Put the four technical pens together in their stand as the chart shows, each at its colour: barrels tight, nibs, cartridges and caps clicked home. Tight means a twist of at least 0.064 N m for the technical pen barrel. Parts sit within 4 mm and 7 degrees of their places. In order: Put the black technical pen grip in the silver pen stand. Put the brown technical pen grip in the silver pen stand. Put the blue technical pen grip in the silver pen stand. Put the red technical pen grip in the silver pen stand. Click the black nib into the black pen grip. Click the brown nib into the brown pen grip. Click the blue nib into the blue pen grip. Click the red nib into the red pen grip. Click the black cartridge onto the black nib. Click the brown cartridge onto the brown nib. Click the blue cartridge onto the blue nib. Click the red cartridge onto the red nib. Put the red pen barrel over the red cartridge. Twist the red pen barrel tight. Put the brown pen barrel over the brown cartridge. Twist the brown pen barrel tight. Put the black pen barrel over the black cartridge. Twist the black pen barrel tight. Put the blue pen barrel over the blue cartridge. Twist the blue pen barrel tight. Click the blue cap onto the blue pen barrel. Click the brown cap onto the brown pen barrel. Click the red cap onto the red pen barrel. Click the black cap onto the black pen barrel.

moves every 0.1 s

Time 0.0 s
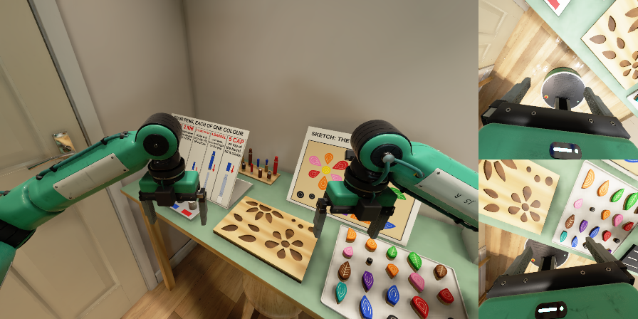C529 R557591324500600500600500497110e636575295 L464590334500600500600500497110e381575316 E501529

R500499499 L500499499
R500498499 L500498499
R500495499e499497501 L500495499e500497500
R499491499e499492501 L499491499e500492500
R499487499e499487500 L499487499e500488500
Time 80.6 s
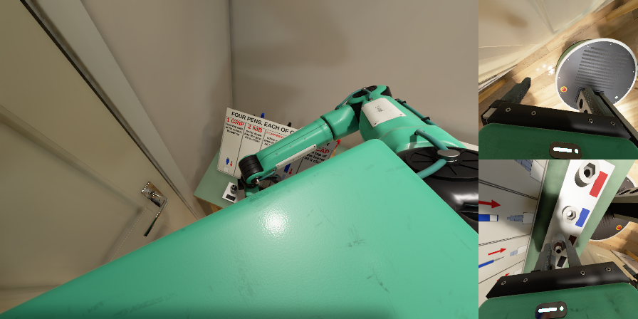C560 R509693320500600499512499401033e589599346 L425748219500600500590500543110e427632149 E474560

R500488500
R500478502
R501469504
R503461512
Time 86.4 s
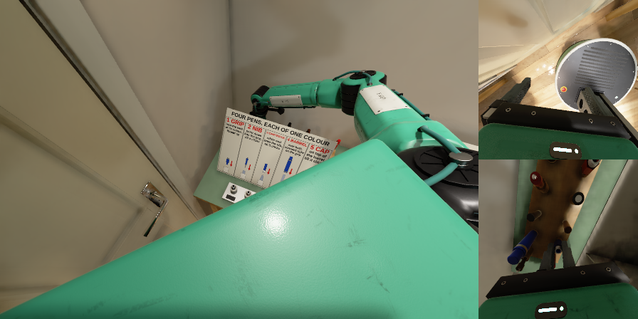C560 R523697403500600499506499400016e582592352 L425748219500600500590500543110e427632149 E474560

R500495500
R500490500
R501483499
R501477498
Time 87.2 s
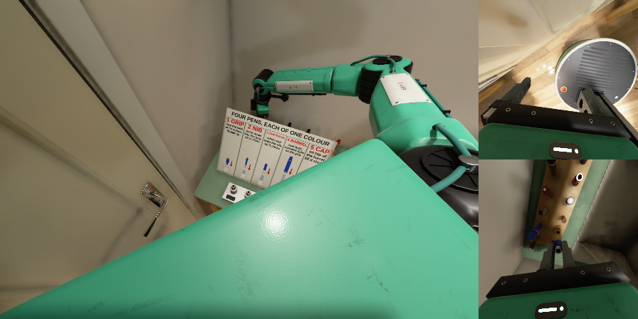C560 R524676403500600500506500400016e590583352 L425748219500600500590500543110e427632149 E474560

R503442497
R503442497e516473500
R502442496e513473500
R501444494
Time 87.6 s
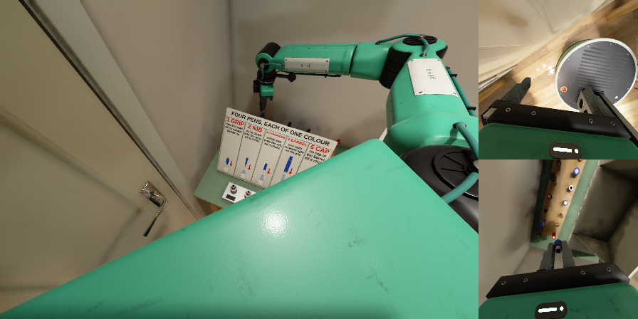C560 R524651402500600500506500400016e598572352 L425748219500600500590500543110e427632149 E474560

R501445489
R503446482
R504452472500499500500
R504459463
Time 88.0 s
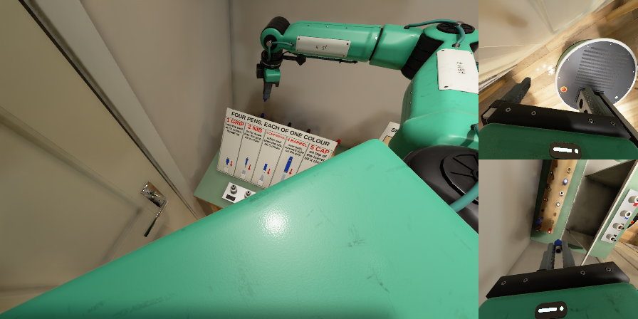C560 R526633395500600500507500400016e605563349 L425748219500600500590500543110e427632149 E474560

R504469454
R505479448499499500500
R504489444
R504498442e517496487
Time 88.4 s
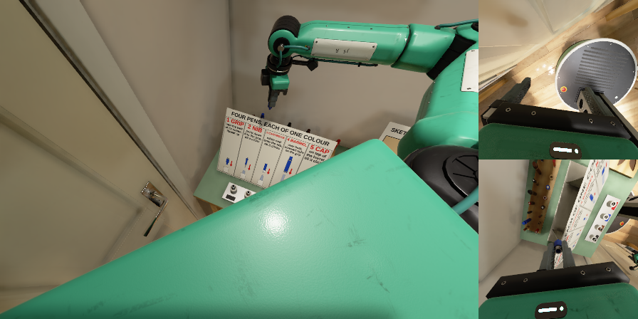C560 R527623372500600500508500400016e614560343 L425748219500600500590500543110e427632149 E474560

R503508443499499500500
R502514445
R500521446499499500500
R499525448
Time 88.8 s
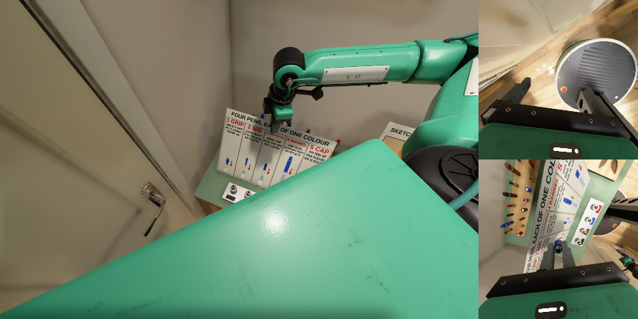C560 R528630350500600500509500400016e619562339 L425748219500600500590500543110e427632149 E474560

R499529450500499500500
R500532453
R499535457500499500500e493515504
R497538460499499500500
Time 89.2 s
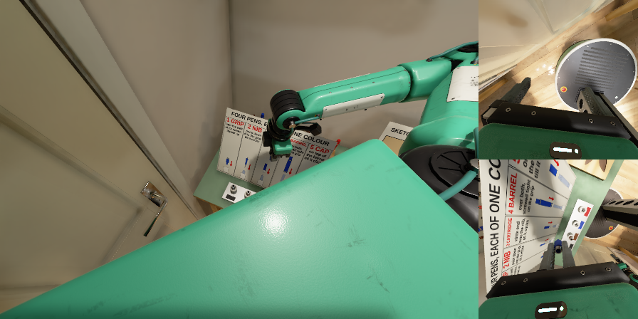C560 R528644331500600500510500401016e618567339 L425748220500600500590500543110e426632149 E474560

R495541464
R494544468
R494548471500499500500
R495549474
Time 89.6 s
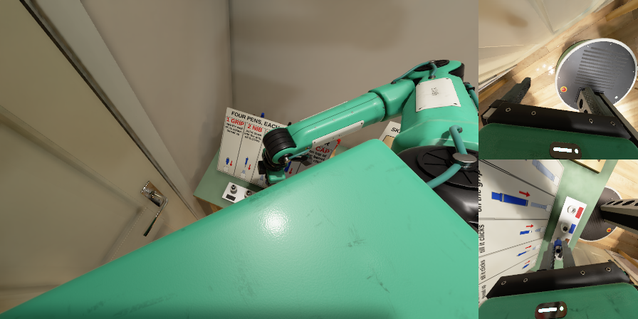C560 R525663318500600499512499401016e611579342 L425747219500600500590500543110e427632149 E474560

R496544480e484527501
R496539485e485522501
R497531492
R498525496
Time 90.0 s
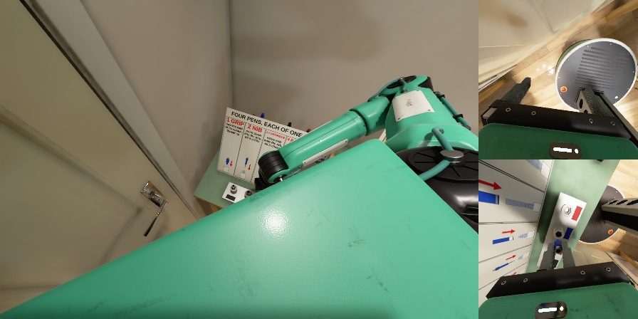C560 R524679313500600499512499401016e605589342 L425748219500600500590500543110e427632149 E474560

R500518497
R500512498
R501507499
R500504499
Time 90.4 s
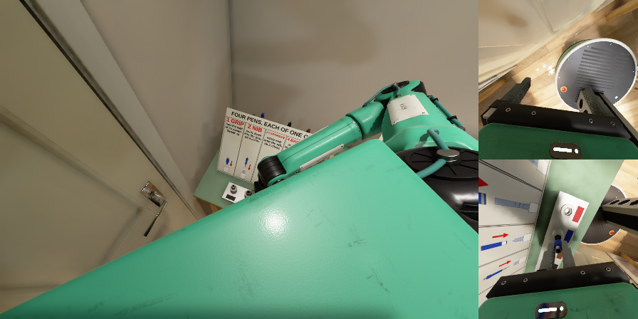C560 R524684313500600499512499401016e604592341 L425748219500600500590500543110e427632149 E474560

hold
hold
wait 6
R501500499
R503502500501499500500
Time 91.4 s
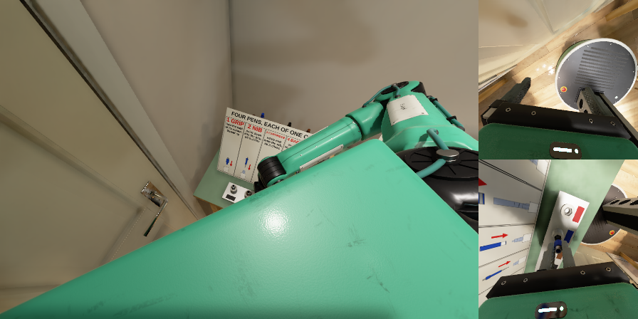C560 R524685313500600499512499401016e604593341 L425748219500600500590500543110e427632149 E474560

R503504500
R502505499
R500505499
R500505499
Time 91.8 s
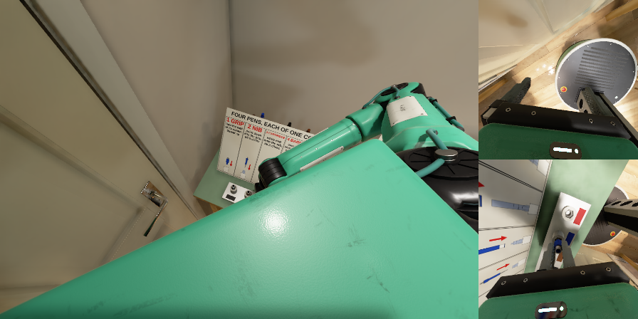C560 R524687313500600500513500401016e604593341 L425748219500600500590500543110e427632149 E474560

R500505499
R500504499
R500503499
R500503499
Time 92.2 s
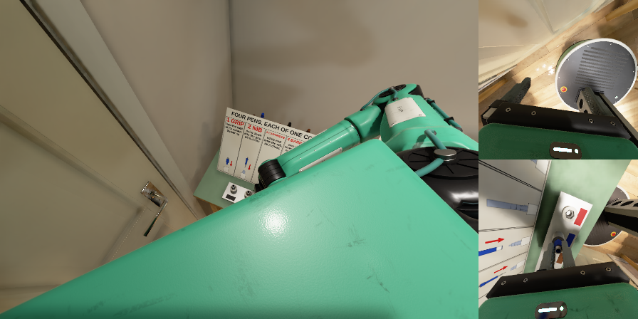C560 R524689313500600500513500401016e603594341 L425748219500600500590500543110e427632149 E474560

R500503499
R500502499
R500502499
R500502499
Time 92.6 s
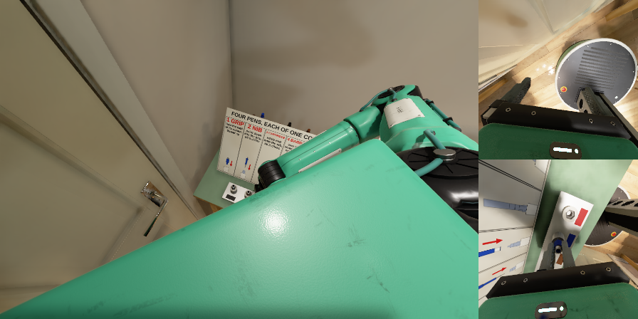C560 R524690313500600500513500401016e603595341 L425748219500600500590500543110e427632149 E474560

R500503499
hold
hold
R501501499
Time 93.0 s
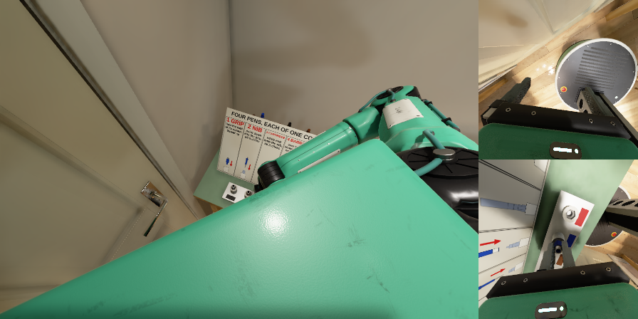C560 R524691313500600500513500401016e603596340 L425748219500600500590500543110e427632149 E474560

R501502499
R501502499
R501502499
R501503499
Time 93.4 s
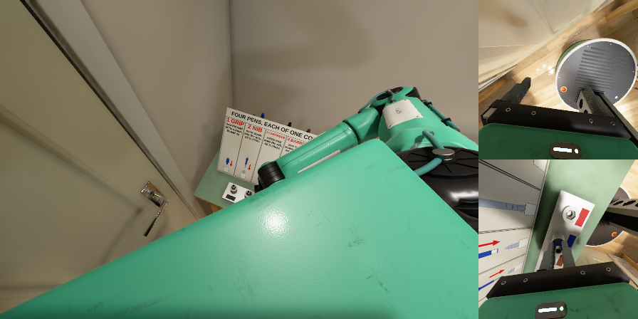C560 R524692313500600500513500401016e603596340 L425748219500600500590500543110e427632149 E474560

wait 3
R500500499
R500501499
R501502499
R501503500
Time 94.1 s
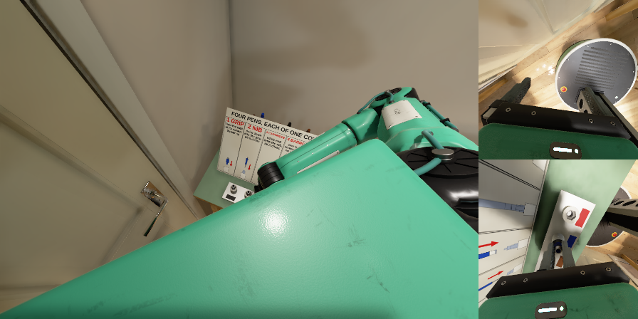C560 R524693313500600500513500401016e602596340 L425748219500600500590500543110e427632149 E474560

hold
R501502500
hold
hold
R500500500
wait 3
R500499499
hold
hold
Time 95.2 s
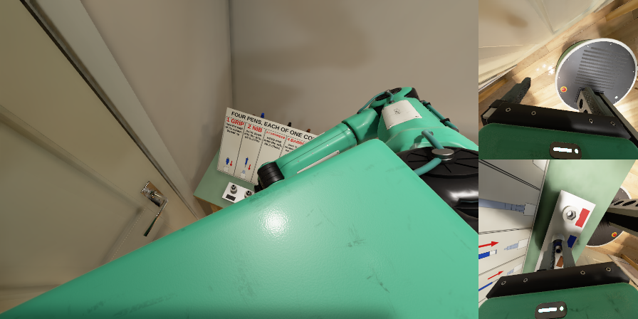C560 R524693313500600500513500401016e602596340 L425748220500600500590500543110e427632149 E474560

hold
R501501499500500500517
hold
R501496499
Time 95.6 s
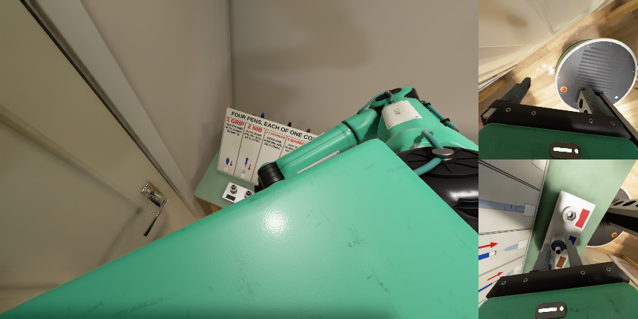C560 R524693313500600500513500401033e602597340 L425748219500600500590500543110e427632149 E474560

R500488499
R500479501
R501472503
R504462510
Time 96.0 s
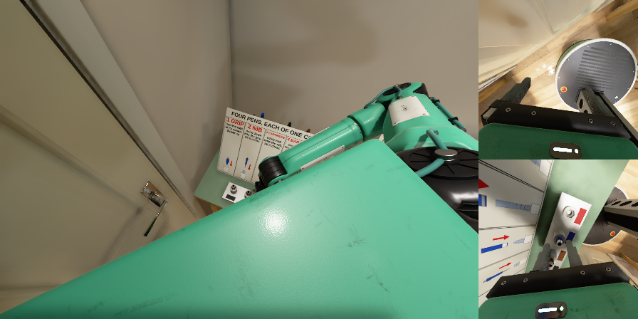C560 R525684314500600500513500401033e605593340 L425748219500600500590500543110e427632149 E474560

R507455518
R510453523
R511453525500501500500e522465496
R511454526e521465495
